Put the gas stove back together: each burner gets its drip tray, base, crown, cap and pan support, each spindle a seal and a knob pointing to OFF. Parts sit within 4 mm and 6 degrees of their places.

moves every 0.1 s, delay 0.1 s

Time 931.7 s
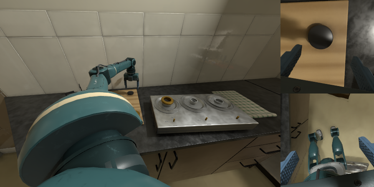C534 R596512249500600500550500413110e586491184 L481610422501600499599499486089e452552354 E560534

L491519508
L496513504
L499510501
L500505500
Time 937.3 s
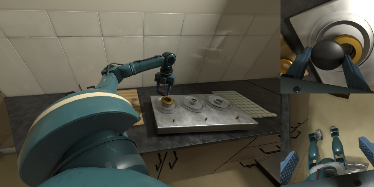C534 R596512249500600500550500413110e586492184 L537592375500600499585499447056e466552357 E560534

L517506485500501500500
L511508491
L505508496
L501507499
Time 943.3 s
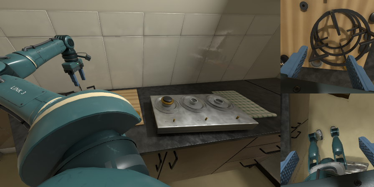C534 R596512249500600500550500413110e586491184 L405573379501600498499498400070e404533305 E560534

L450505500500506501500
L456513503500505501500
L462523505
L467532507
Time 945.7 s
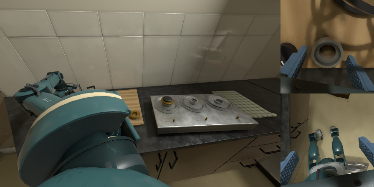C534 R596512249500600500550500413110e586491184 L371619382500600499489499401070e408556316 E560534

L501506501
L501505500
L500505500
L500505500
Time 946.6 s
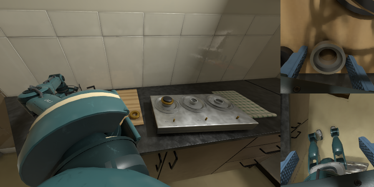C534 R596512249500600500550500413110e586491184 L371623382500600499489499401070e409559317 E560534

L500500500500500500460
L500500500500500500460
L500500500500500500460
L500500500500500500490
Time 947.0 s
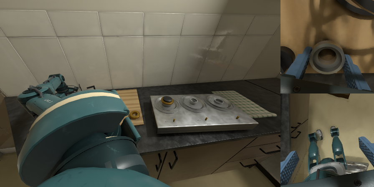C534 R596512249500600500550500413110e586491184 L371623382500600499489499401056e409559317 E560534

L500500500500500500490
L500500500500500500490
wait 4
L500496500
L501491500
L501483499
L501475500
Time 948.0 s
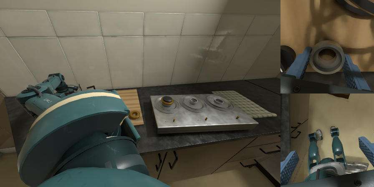C534 R596512249500600500550500413110e586491184 L371622382500600499489499401055e408558316 E560534

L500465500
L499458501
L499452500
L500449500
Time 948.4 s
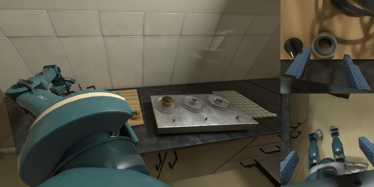C534 R596512249500600500550500413110e586491184 L371607382499600499489499401056e407551315 E560534

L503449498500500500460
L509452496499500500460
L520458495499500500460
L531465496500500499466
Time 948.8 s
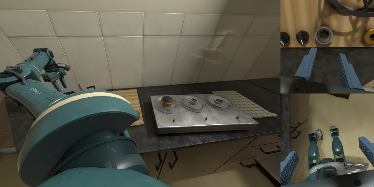C534 R596512249500600500550500413110e586491184 L373585382499600499489499401034e407540314 E560534

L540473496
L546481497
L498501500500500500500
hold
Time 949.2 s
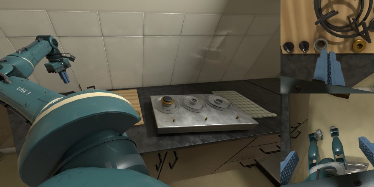C534 R596512249500600500550500413110e586491184 L389572380499600499489499401000e405536308 E560534

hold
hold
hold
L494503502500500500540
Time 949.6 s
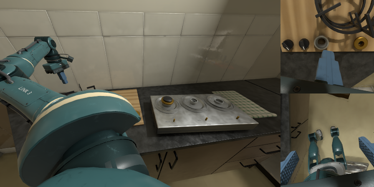C534 R596512249500600500550500413110e586491184 L383574380500600499489499401000e405536309 E560534

L486507504500500500540
L478514507500500500540
L473520509500500500540
L477527508500500500540
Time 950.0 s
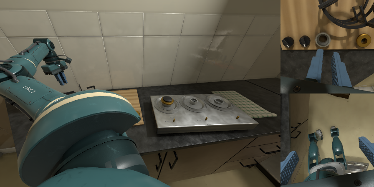C534 R596512249500600500550500413110e586491184 L379576381500600499489499401016e407537313 E560534

L485534505500500500540
L492540502
L497543501
L499541500
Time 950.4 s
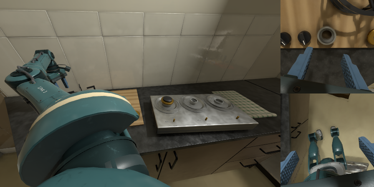C534 R596512249500600500550500413110e586491184 L371592384501600499489499401057e409544319 E560534

L500537500
L501528500
L501520499
L501512499
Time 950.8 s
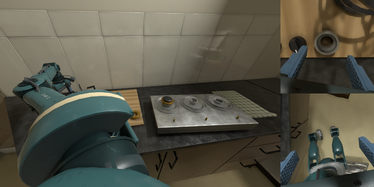C534 R596512249500600500550500413110e586491184 L371608384500600499489499401070e409552318 E560534

L502507500
L501503501
hold
L500500500
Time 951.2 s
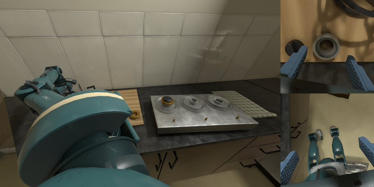C534 R596512249500600500550500413110e586491184 L371612384500600499489499401070e409554318 E560534

hold
hold
L500502500
L500504501
L500505501
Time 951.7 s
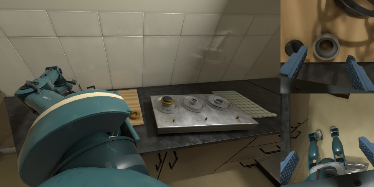C534 R596512249500600500550500413110e586491184 L371612384500600499489499401070e409554318 E560534

L501505501
L501505500
L500505500
L500506500
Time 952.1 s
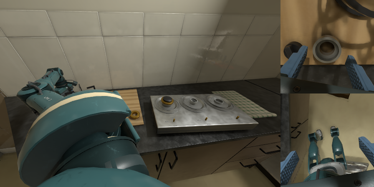C534 R596512249500600500550500413110e586491184 L371614384500600499489499401070e409555319 E560534

L500506501
L500505500
L500505500
L500506500
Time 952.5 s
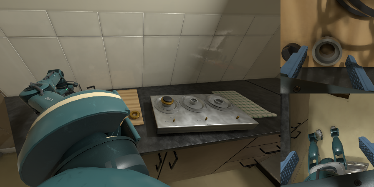C534 R596512249500600500550500413110e586491184 L371617384500600499489499401070e410557319 E560534

L500506500
L500505500
L500505500
L500505500
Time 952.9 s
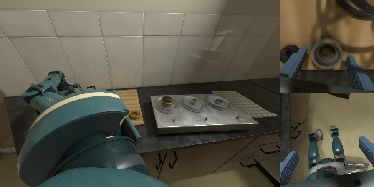C534 R596512249500600500550500413110e586491184 L371619385500600499489499401070e410558319 E560534

L500506500
L500506500
L500505500
L500505500
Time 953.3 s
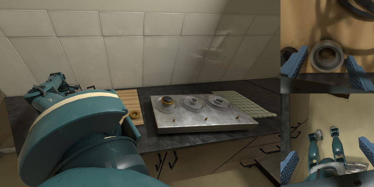C534 R596512249500600500550500413110e586491184 L371622385500600499489499401070e410559320 E560534

L501504501
hold
L500500500
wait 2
L500500500500500500495
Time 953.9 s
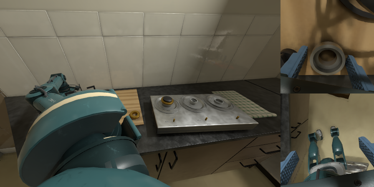C534 R596512249500600500550500413110e586491184 L372623385500600499489499401070e411560320 E560534

hold
L500500500500500500495
hold
L500500500500500500495
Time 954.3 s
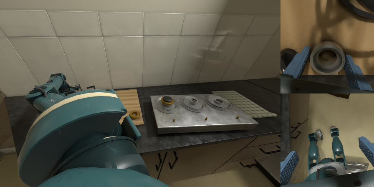C534 R596512249500600500550500413110e586491184 L372623385500600499489499401060e411560320 E560534

hold
L500500500500500500495
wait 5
L500499500
L500497500
L500494500
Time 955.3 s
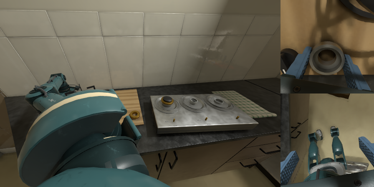C534 R596512249500600500550500413110e586491184 L372623385500600499489499401056e411560320 E560534

L500493500
L500493500
L499492500
L500493500
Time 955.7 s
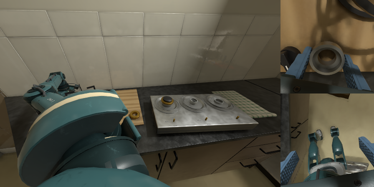C534 R596512249500600500550500413110e586491184 L372620385500600499489499401056e410559320 E560534

L500496500
L500498500
hold
hold
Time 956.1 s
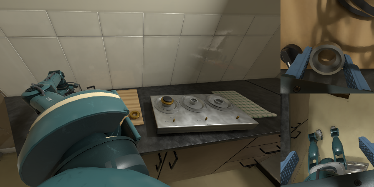C534 R596512249500600500550500413110e586491184 L371618385500600499489499401056e410558319 E560534

hold
L500496500
L500491499
L500483499
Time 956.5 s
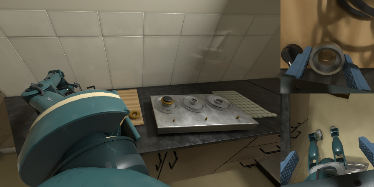C534 R596512249500600500550500413110e586491184 L371617385500600499489499401056e410557319 E560534

L500476500
L499470499e497482499
L499465499e498479499
L499461499
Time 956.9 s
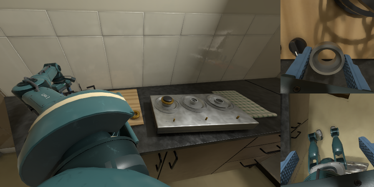C534 R596511249500600500550500413110e586491184 L371605384500600499489499401056e409551318 E560534

L498460499
L500460498
L505460498
L514463496
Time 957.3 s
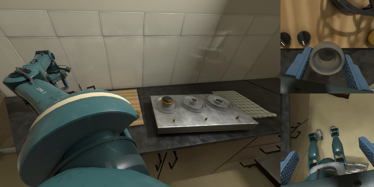C534 R596512249500600500550500413110e586491184 L371588384500600499489499401056e409543318 E560534

L523466495
L530471495
L537476495
L543485496e495494486
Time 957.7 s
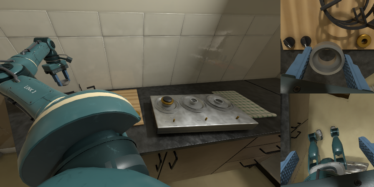C534 R596512249500600500550500413110e586491184 L382574382500600499489499401056e407537313 E560534

L547493498
L551500498
L553502497
L553502498e500496498
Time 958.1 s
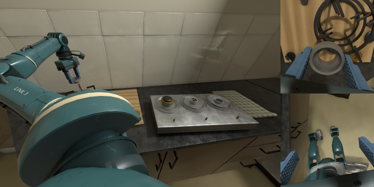C534 R596511249500600500550500413110e586491185 L403571381499600499489499401056e405535307 E560534

L552500499e503488502
L553501500
L553503501
L553503501
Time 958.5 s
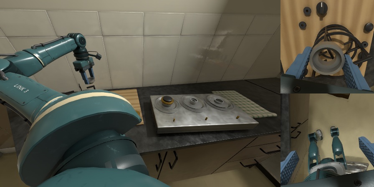C534 R596511249500600500550500413110e586491185 L426571380499600499489499401056e405532308 E560534

L553501500
L553500500e511489518
L548500500e512487518
L530500499
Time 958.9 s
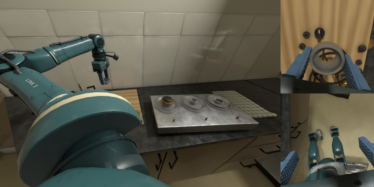C534 R596512250500600500550500413110e586492184 L449572380499600499489499401056e409531315 E560534

L510500500
L500500500500499499500
hold
hold
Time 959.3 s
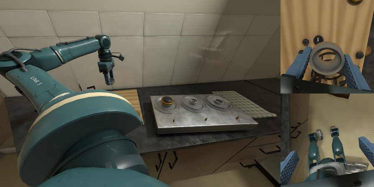C534 R596512249500600500550500413110e586492184 L454573380500600499490499401056e411530319 E560534

L522501499500499500500
L543502498500498500500
L551504497500498501500
L551505497500498500500
